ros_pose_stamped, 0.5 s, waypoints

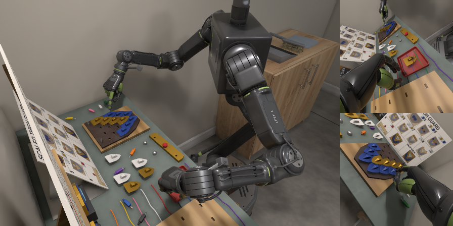R 552 -41 52, 5 9 -99, 51 85 10, 0, tips 33 78 94, 29 110 121, 5 40 64, -10 37 59, -22 38 55. L 271 494 79, -2 -5 -100, -59 81 -2, 20, tips 15 -29 124, 24 -64 125, 7 -64 125, -10 -40 66, -22 -39 59. Base. Camera 293 935 753, 0 -78 -63, -100 2 -2
right_pose: {position: {x: 0.5523, y: -0.0414, z: 0.0522}, orientation: {x: 0.265, y: 0.963, z: 0.050, w: 0.014}}
right_gripper: {position: 0.0000}
right_thumb: {thumb_x: 0.0332, thumb_y: 0.0779, thumb_z: 0.0940}
right_index: {index_x: 0.0289, index_y: 0.1100, index_z: 0.1214}
right_middle: {middle_x: 0.0054, middle_y: 0.0403, middle_z: 0.0636}
right_ring: {ring_x: -0.0099, ring_y: 0.0374, ring_z: 0.0589}
right_little: {little_x: -0.0218, little_y: 0.0379, little_z: 0.0547}
left_pose: {position: {x: 0.2709, y: 0.4938, z: 0.0789}, orientation: {x: 0.307, y: -0.951, z: 0.019, w: 0.019}}
left_gripper: {position: 0.0202}
left_thumb: {thumb_x: 0.0151, thumb_y: -0.0286, thumb_z: 0.1241}
left_index: {index_x: 0.0238, index_y: -0.0636, index_z: 0.1254}
left_middle: {middle_x: 0.0066, middle_y: -0.0641, middle_z: 0.1250}
left_ring: {ring_x: -0.0103, ring_y: -0.0403, ring_z: 0.0659}
left_little: {little_x: -0.0216, little_y: -0.0392, little_z: 0.0591}
base: {forward: 0.0000, left: 0.0000, turn_left: 0.000}

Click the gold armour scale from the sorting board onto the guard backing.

right_pose: {position: {x: 0.5523, y: -0.0417, z: 0.0522}, orientation: {x: 0.265, y: 0.963, z: 0.050, w: 0.014}}
right_thumb: {thumb_x: 0.0330, thumb_y: 0.0781, thumb_z: 0.0943}
right_index: {index_x: 0.0288, index_y: 0.1093, index_z: 0.1213}
right_ring: {ring_x: -0.0100, ring_y: 0.0374, ring_z: 0.0588}
right_little: {little_x: -0.0216, little_y: 0.0380, little_z: 0.0548}
left_pose: {position: {x: 0.2810, y: 0.6061, z: 0.0771}, orientation: {x: 0.302, y: -0.951, z: 0.038, w: 0.047}}
left_gripper: {position: 0.0149}
left_thumb: {thumb_x: 0.0152, thumb_y: -0.0288, thumb_z: 0.1239}
left_index: {index_x: 0.0238, index_y: -0.0636, index_z: 0.1251}
left_middle: {middle_x: 0.0063, middle_y: -0.0642, middle_z: 0.1248}
left_ring: {ring_x: -0.0105, ring_y: -0.0403, ring_z: 0.0657}
left_little: {little_x: -0.0215, little_y: -0.0392, little_z: 0.0601}
base: {forward: 0.0001, left: 0.0000, turn_left: 0.000}
